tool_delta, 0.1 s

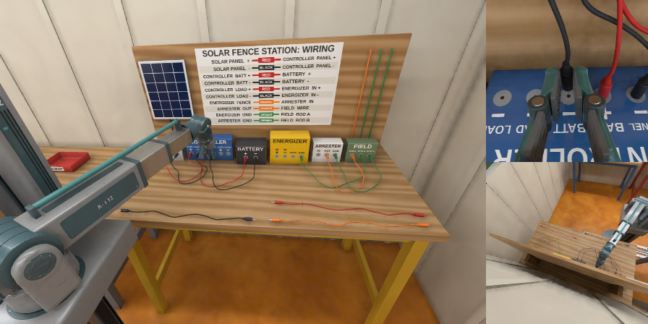R -194 613 1017, 4 93 37, -99 0 11, 11. Base. Camera 673, -3 54 84, 100 5 0

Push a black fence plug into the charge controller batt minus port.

R499500501500500501489
